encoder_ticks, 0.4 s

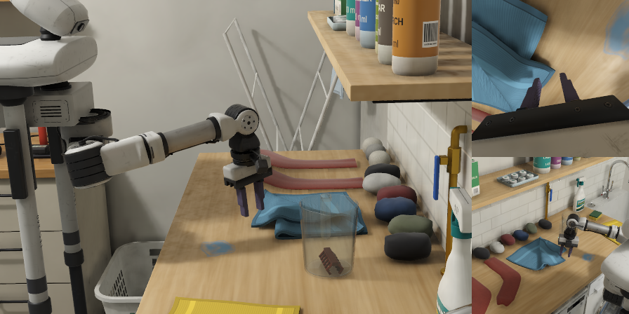R joints 80 99 -78 109 -76 92 -99, 675 -172 48, 8 7 -99, -75 -65 -11, 38. Torso joints 568. Camera 747 -1779 628, -6 96 -27, 100 6 -4
2959,3178,1158,3292,1184,3091,916,38,568

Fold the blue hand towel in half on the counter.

2960,3151,1122,3308,1148,3065,916,38,568
